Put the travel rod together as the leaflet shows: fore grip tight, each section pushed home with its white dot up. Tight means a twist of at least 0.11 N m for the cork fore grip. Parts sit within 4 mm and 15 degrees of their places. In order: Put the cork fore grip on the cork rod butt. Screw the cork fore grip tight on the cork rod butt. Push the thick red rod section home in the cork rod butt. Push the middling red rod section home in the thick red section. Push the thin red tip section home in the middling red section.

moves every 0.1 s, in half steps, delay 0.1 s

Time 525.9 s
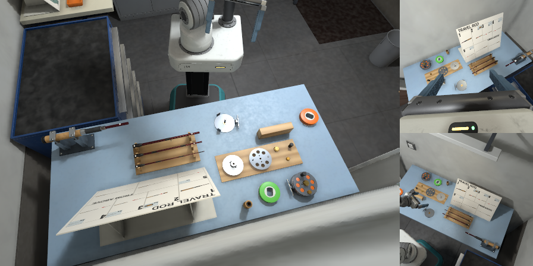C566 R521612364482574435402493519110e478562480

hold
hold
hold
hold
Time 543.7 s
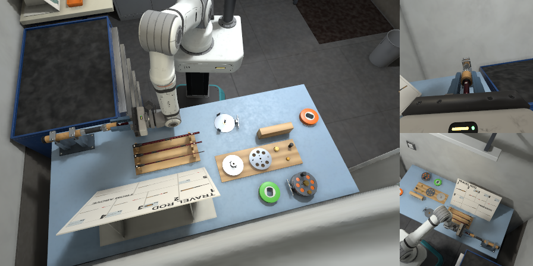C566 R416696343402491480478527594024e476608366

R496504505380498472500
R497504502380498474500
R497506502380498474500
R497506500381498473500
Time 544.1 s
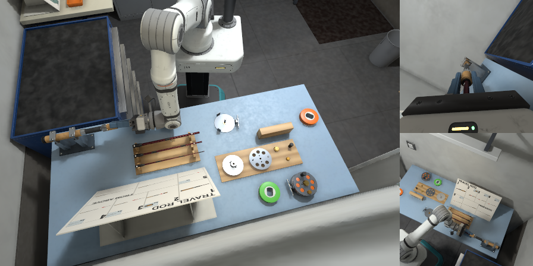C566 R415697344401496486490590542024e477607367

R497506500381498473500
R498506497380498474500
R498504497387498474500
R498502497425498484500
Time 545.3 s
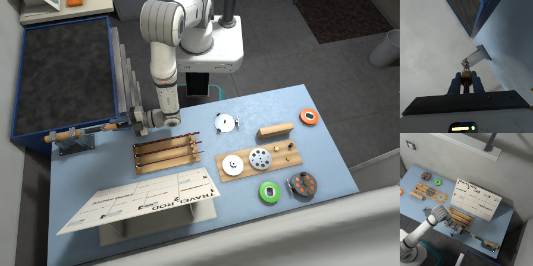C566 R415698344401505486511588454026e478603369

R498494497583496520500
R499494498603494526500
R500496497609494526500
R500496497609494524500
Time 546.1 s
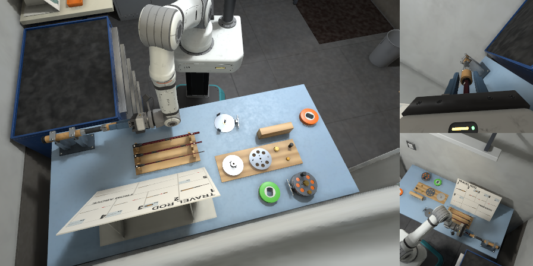C566 R415697342402498479482560578033e476605368

R502502499610498521500
R499500498608500522500
R500500500606500523500
R500500500608500525500
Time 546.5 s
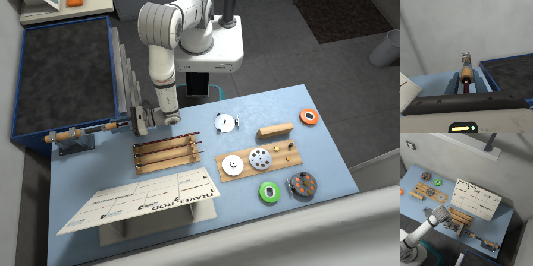C566 R415698342403500477477487597033e476605368

R500498500609500524500
R500498500609500524500
R500500500608500525500
R501502502608500525500
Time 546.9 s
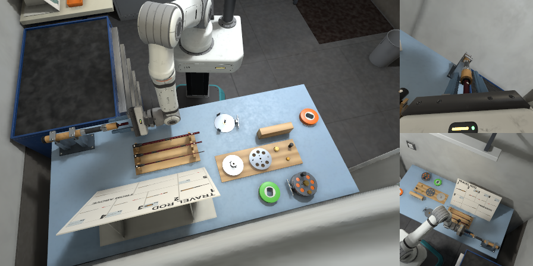C566 R415697342403500477485422561033e476605368

R500500500609500526500
R500498500608500525500
R498500501602500524500
R500500500566500515500
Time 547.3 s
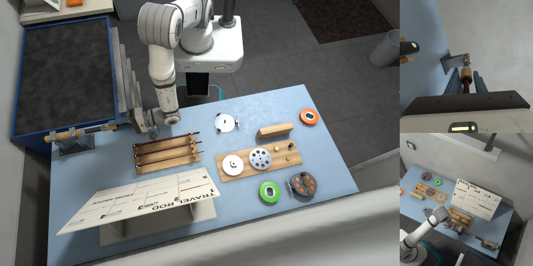C566 R415698342403500477502400492033e476605368

R500500500529500507500
hold
hold
R500500500485500496481
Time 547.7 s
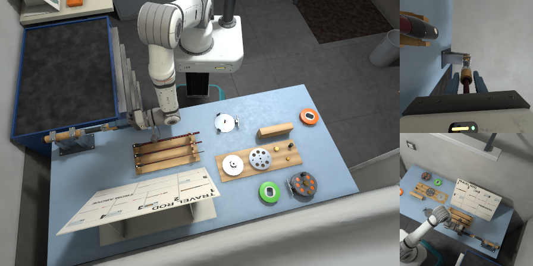C566 R415698342403500477505402479033e476605368

R500500500468500493500
R500498500434500485500
R500500500405500479500
R500500500387500474500
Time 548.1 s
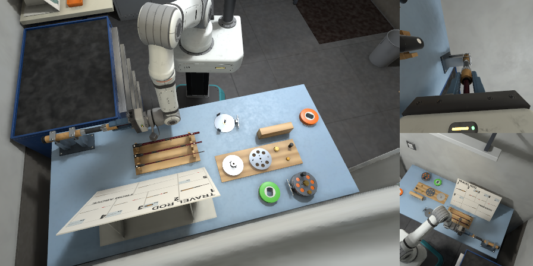C566 R415698342403500477495402520024e476605368

R500500500383500472500
R500500500381500473500
R500500500381500473500
R500500500383498472500
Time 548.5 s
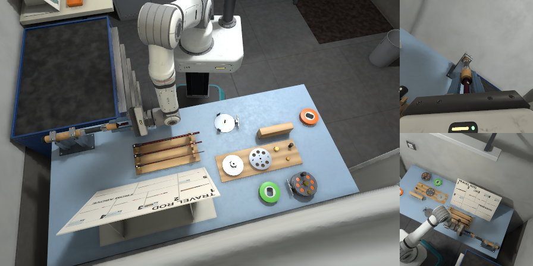C566 R415698342403500477481449584024e476605368

R500500500383498472500
R500500500383498472500
R500500500383498472500
R500500500383498472500
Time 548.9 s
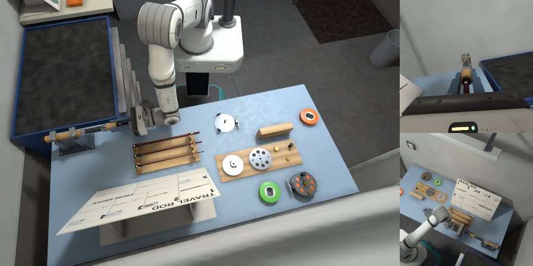C566 R415698342403500478479530593024e476605368

R500500500381498473500
R500500500381498473500
R500500500382498475500
R500500500384498474500
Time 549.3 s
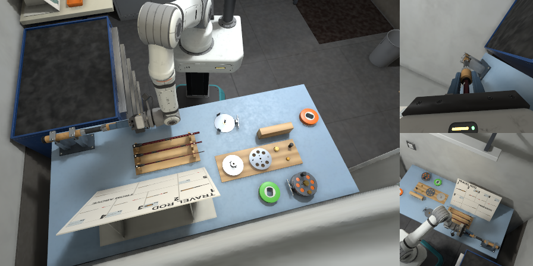C566 R415698342402500478491591541024e476605368

R500500500382498475500
R499500498382498475500
R499498498390498475500
R500498500428498484500
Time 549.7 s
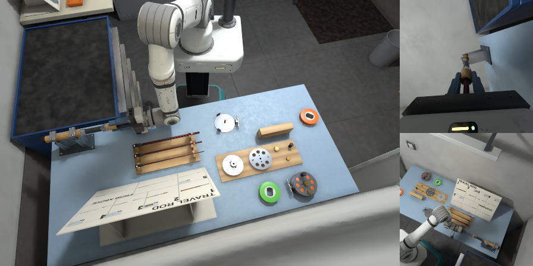C566 R415698342402501478509593464024e476605368

R502498499469498495500
hold
R500498500498498501500
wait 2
R500498500502498503514
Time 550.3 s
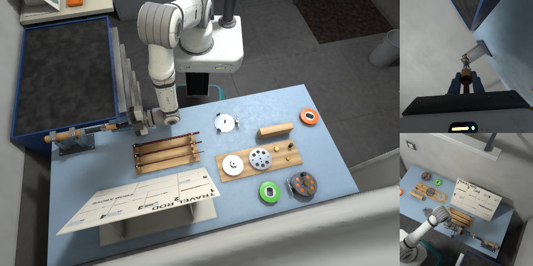C566 R415698342403501478512587451024e476605368

R502498499512498504509
R500498500551498513500
R500500500591500522500
R500502500614500527500
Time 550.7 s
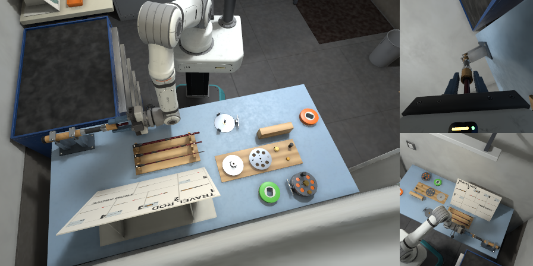C566 R415698342403500477504598482033e476605368

R500500500619500527500
R500498500622500527500
R500498500622500527500
R500500500620500528500
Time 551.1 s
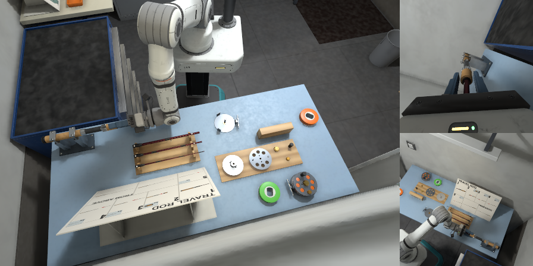C566 R415697342403500477486579560033e476604369

R500500500620500528500
R498500501620500528500
R500500500620500528500
R501500502620500528500
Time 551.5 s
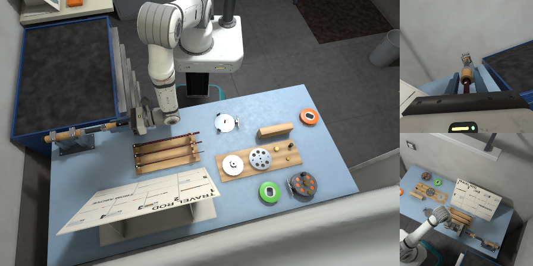C566 R415698342403500477477506597033e476605368

R500500500622502527500
R500498500622502527500
R500498500620500528500
R500500500620500528500
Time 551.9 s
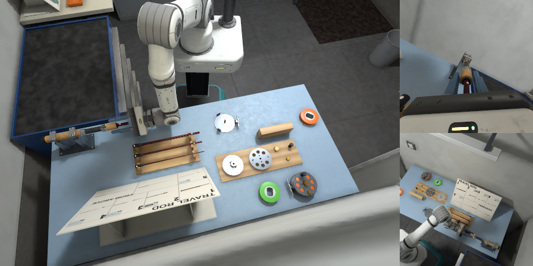C566 R415697342403500477484428568033e476605368

R500500500622500527500
R500500500620500526500
R500500500612500524500
R500500500573500517500
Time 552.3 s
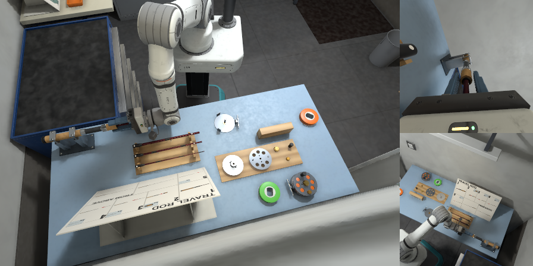C566 R415698342403500477501400493033e476605368

R500500500532500507500
hold
R500498503500500500500
R500500500
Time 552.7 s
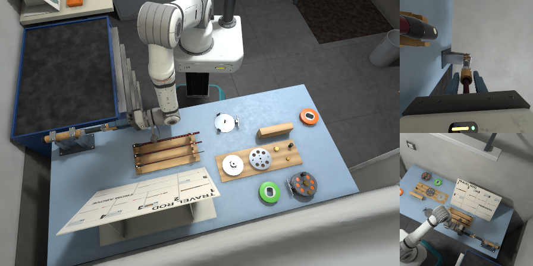C566 R415698342403500477505402479033e476605368

R500500500492500499481
R500500500479500495500
R500500500453500489500
R500498500419500481500
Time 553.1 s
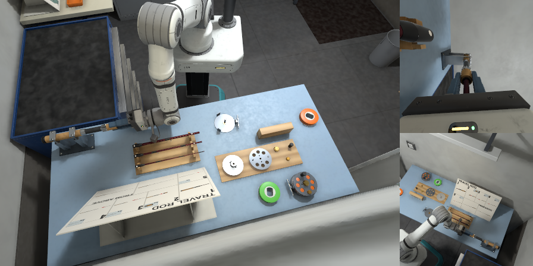C566 R415698342403500477501400494025e476605368

R500500500394500477500
R500500500384500474500
R500500500381500473500
R500500500381500473500
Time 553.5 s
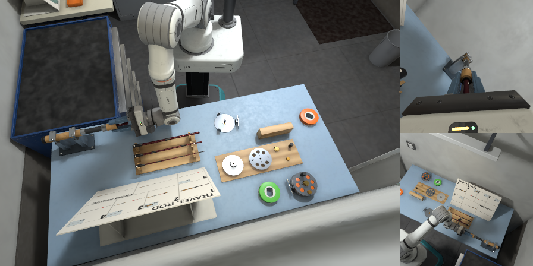C566 R415698342403500477485425565024e476605368

R500500500383498472500
R500500500384498474500
R500500500383500472500
R500500500381500473500
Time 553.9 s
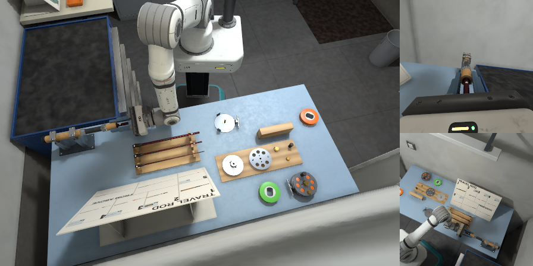C566 R415698342403500477477499597024e476605368

R500500500381498473500
R500500500383498472500
R500500500384498474500
R500500500384498474500
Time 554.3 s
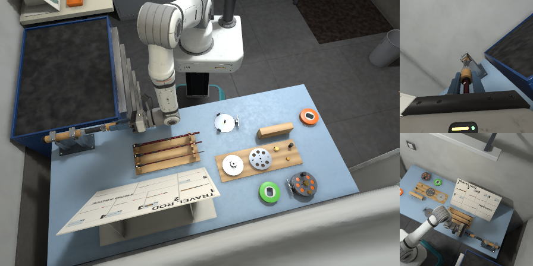C566 R415698342403500478485573566024e476605368

R500500500381498473500
R500500500381498473500
R500500500381498473500
R500498500382498475500
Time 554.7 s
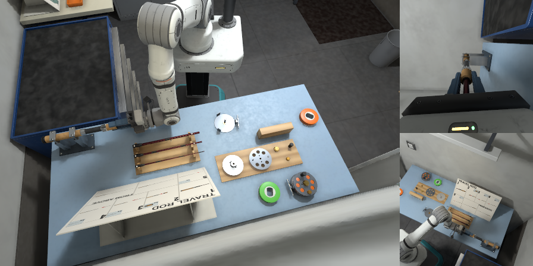C566 R415698342403500478502600491024e476605368

R500498500407498479500
R500498500450498488500
hold
hold
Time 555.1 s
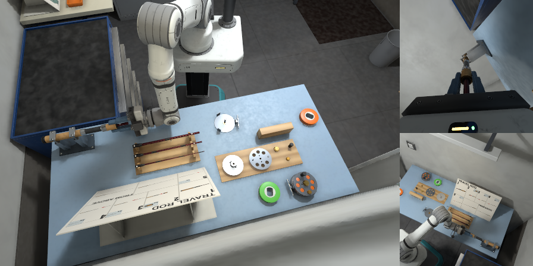C566 R415698342403500477512587452024e476605368

R500498500500500500500
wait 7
R500498500503500500515
R500498500512500504508
R500498500550500512500
R500498500591500522500
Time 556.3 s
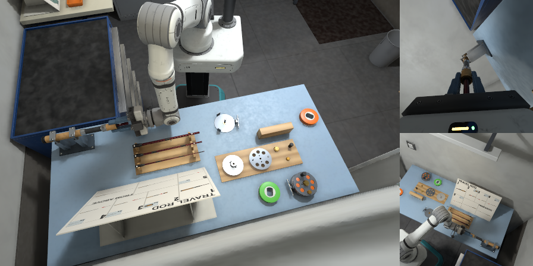C566 R415697342403500477510590457032e476605368

R500500500616500526500
R500500500622500527500
R500500500622500527500
R500500500620500528500
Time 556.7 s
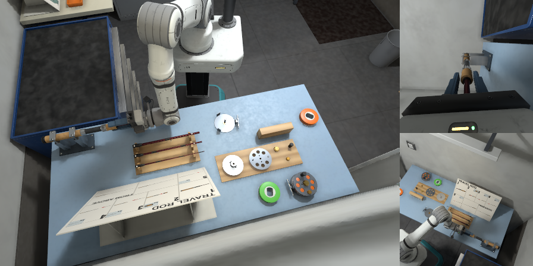C566 R415697342403500477492594533032e476604369

R498500501620500528500
R500500500620502528500
R501500502620502528500
R501500502620500528500
